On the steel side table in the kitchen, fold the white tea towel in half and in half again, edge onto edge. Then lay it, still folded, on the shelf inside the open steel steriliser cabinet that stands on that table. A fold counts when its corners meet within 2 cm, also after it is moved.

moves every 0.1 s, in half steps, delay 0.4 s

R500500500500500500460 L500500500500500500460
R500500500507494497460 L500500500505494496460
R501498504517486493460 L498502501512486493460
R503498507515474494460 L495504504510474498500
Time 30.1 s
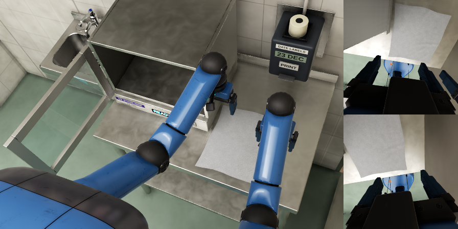C558 R541777382500600500591500458094e519743309 L498764414500600500591500458094e449728354

R506498509505462496460 L494508507502462506500
R508498514495452498469 L496510510501452508460
R509498518491448499500 L496512512505448507468
R509498518489446500500 L496514512509448505500
R509498516490446502500 L494512511510446504500
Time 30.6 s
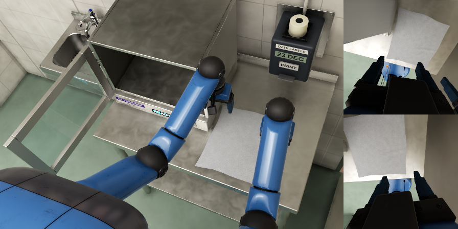C558 R542776383503600509597499476049e518745307 L497765415500600506597501476064e449730353

R506496515492446501500 L493510509510446503500
R506496515496446500500 L493510509510446503500
R506496515500446500500 L493510509510446504500
R509498516500446500500 L495510509512446504500
R509498518500446500500 L495512509512446502500
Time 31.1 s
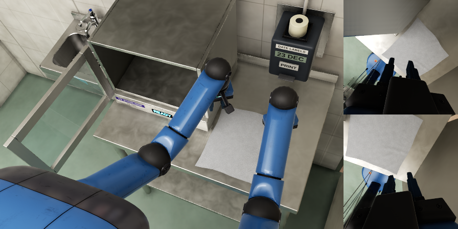C558 R545776388500600500597500526032e521738314 L496769418491599510596506526032e450729353

R509498516500446500500 L493512509510446503500
R508498514500446500500 L493510509510448503500
R506498515502450499500 L492510507510450504500
R504498511502460499500 L493508505508460503500
R503496507500470500500 L497504503505472502500
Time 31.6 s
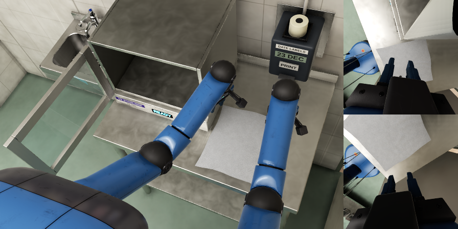C558 R547776393500600499571500571032e522733318 L494772421482597513570504571032e452726354

R504498505500484500500 L498502501503484501500
R501500502500494500500 L500500500502494499500
L500500500
hold
hold
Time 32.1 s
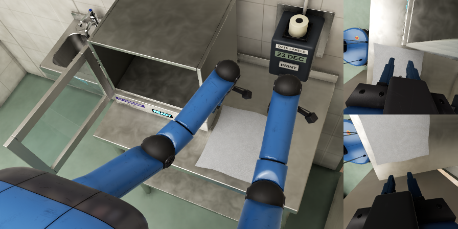C558 R548775396500600500544500590032e523729321 L493774422475596512543501590032e455721356

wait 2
R500506500e500508500 L500506500e500506500
R500516500e500520500 L500516500e500518500
R500528500e500532500 L499528498e500530500
R500538500e500538500 L500538500e500538500
R500548500e499544498 L500548500e500540500
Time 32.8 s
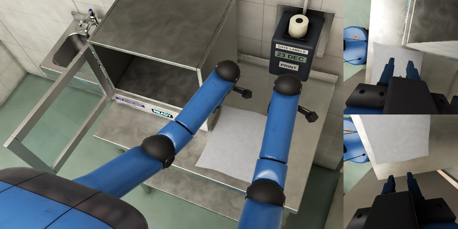C558 R548776396500600500543500590032e523730321 L493775422475596512543500590032e454722355

R500554500e499544498 L500552500e500542500
R500546500e499544498 L500546500e500542500
R499540498e500544500 L500540500e500542500
R499538498e500542500 L500538500e500542500
R500540500e500542500 L499540498e500542500
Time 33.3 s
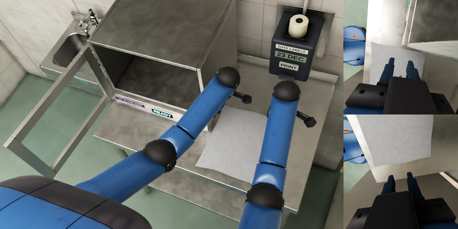C558 R548786396500600500543500590032e523740321 L493785422475596512543500590032e454733355

R500540500e500542500 L499542498e500542500
R500542500e500542500 L500542500e500540500
R500542500e499542498 L500540500e500540500
R500538500e500542500 L500538500e500540500
R499540498e500542500 L499540498e500542500
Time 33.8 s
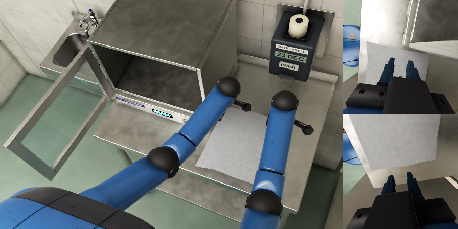C558 R548798396500600500543500590032e523752321 L493797422475596512543500590032e454744355

R499538498e500542500 L499538498e500540500
R500536500e500540500 L500538500e500538500
R500538500e500540500 L500540500e500540500
R500540500e500542500 L500540500e500540500
R500534500e500542500 L500532500e500540500
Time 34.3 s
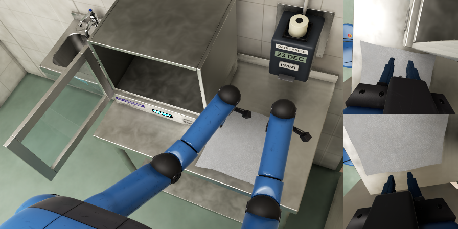C558 R548810395500600500543500590032e523763320 L493809422475596512543500590032e454756355

R500522500e501534502 L500522500e500534500
R499510498e500518500 Le500518500
R499502498
hold
hold
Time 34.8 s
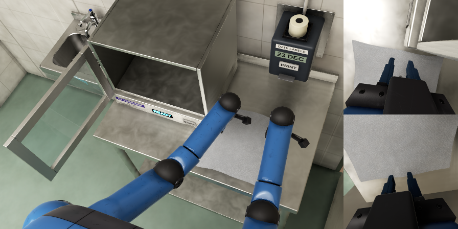C558 R548820396500600500543500590032e523774321 L493819422475596512543500590032e455766355

hold
R500518500 L499520498
R503538501 L499538498
R502546499 L500546500
R502544499 L502546499500498500500
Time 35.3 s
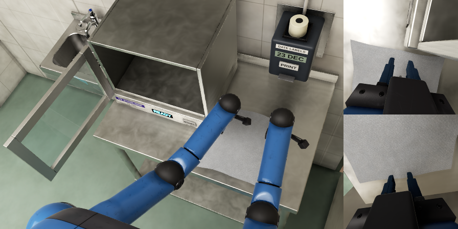C558 R548820395500600500543500590032e523774321 L493819422475596512543500590032e455767355

R502538499 L502538499
R502528499502498499492 L500526500500500500492
R500514500 L500514500
R499506498500500500490 L499506498500500500484
R500508500 L499508498
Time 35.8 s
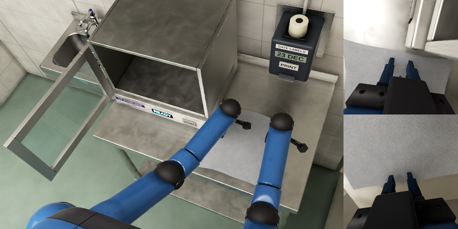C558 R549830396500600500543500590032e523775320 L493830422475596511542500591032e455766356

R500510500500500500490 L500508500500500500490
R500508500500500500490 L499508503500500500492
R500508500498500501494 L498506501500500500492
R501506502498500501494 L498506501500500500492
L500504500498500501491
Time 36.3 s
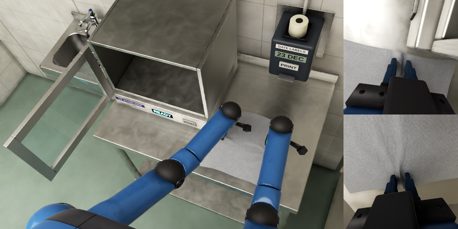C558 R549832396500600500543500591015e523775320 L493832422475596512542500591016e455765356

R500504500500500500495 L500504500498500501490
L499504503500500500495
hold
L498504501501500502495
L498504501501500502495
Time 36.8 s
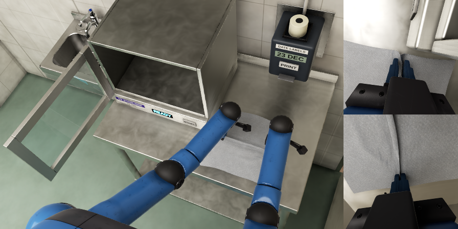C558 R549832396500600500542500591002e523775320 L493832422475596511542500591007e455765356

hold
hold
hold
hold
hold
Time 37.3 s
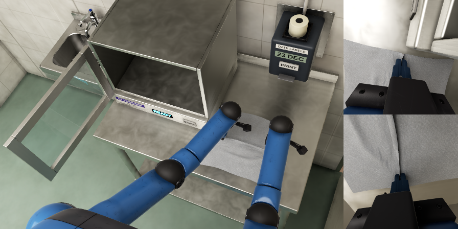C558 R549832396500600500542500591002e523775320 L493832422475596512542500591002e455765356

hold
R501488502504500499500 L500488500504500499500
R503466503507500497500 L503466501507500497500
R504434505513500495500 L506436504512500493500
R506410504518500491500 L506414504518500491500
R509400505522500489500 L509404505520500492500
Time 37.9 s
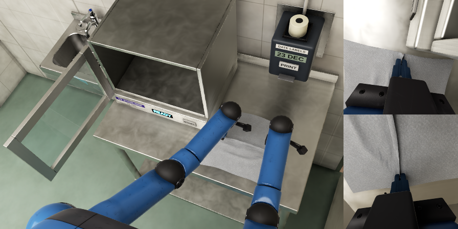C558 R549832396500600500542500591002e523776319 L493831422475596512542499591003e455767355

R511396511522500489500 L513398510522500491500
R520398518522500489500 L522398517523500489500
R527402526522500489500 L527404526523500489500
R537412535524500490500 L537412533522500491500
R545426542524500490500 L545428538522500491500
